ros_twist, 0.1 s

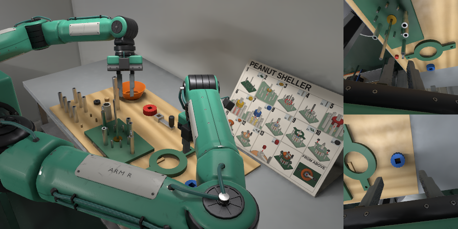R 483 -382 150, 0 0 -100, -17 -98 0, 70. L 525 -55 207, -31 -31 -90, 70 -72 1, 25. Camera -71 -777 723, 63 55 -54, 66 -75 1

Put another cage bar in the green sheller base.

right_twist: {linear: {x: 0.000, y: 0.000, z: 0.000}, angular: {x: 0.00, y: 0.00, z: 0.00}}
right_gripper: {position: 0.070}
left_twist: {linear: {x: -0.040, y: 0.149, z: 0.006}, angular: {x: 0.00, y: 0.00, z: 0.00}}
left_gripper: {position: 0.030}
